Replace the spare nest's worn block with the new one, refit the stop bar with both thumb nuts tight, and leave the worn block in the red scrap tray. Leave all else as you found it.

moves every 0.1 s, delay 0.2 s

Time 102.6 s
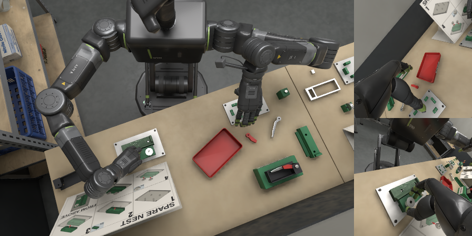C576 R451735271500600500565500576033t515523625i524572626m506571626r490542557l478541551e396691312 L550700312498600500500500600096t515512623i521394624m504394625r487393622l472396602e620684357

R499499501500501500500r500500503
R499499501500507500500r500500502l500500502
R499498501500517500500r500500502
R499498501499533500500r500500502l500500502e472496517
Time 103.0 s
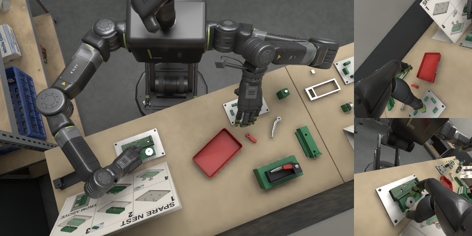C576 R451735271500600501568500574042t515518624i524575625m506575626r490540562l479540556e395691313 L550700312498600500500500600096t515512623i521394624m504394625r487393622l472396602e620684357

R499498501499546500500m501500500r500500502l500500502
R498498502500553500500r500500502e460491531
R499499502500554500500l500500501
R500498501499554499500l500499501e470483531
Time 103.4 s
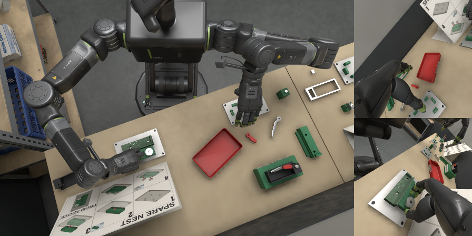C576 R451735271499600500594501535042t515518624i524575625m506575626r490540565l478540558e386689318 L550700312498600500500500600096t515512623i521394624m504394625r487393622l472396602e620684357

R500499501499552499500e478477527
R500498501499547499500
R500499502500543499500e496470517
R501498501500540499500
